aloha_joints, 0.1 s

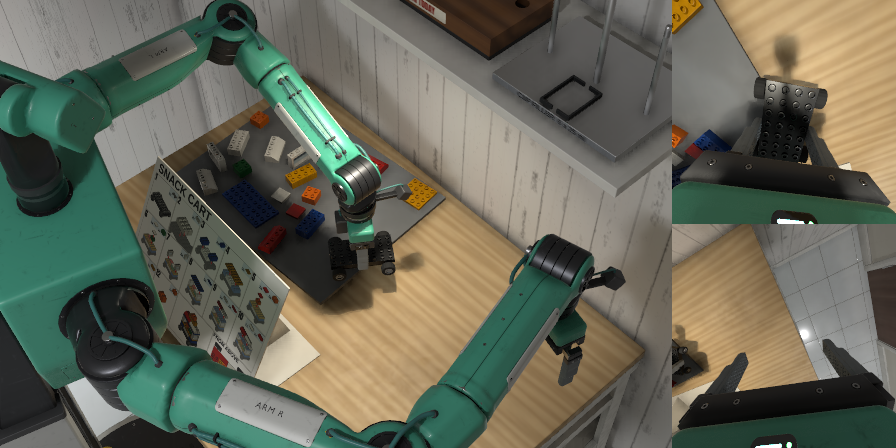R joints 97 55 -94 83 -86 92 -152, 655 -414 320, 0 0 -100, 0 -100 0, 110. L joints 86 20 -114 93 84 -65 55, 562 54 81, 0 0 -100, -33 -94 0, 63. Torso joints 727. Base. Camera 116 -1002 1580, 22 59 -78, 90 -42 -6
[1.502, 0.355, -1.995, 1.623, 1.471, -1.126, 0.966, 0.57, 1.694, 0.963, -1.638, 1.450, -1.508, 1.611, -2.655, 1.00, 0.727, 0.000, 0.000, 0.000]

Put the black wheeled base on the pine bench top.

[1.493, 0.276, -1.983, 1.521, 1.508, -1.136, 0.675, 0.48, 1.691, 0.963, -1.639, 1.451, -1.508, 1.607, -2.656, 1.00, 0.729, 0.000, 0.000, -0.001]
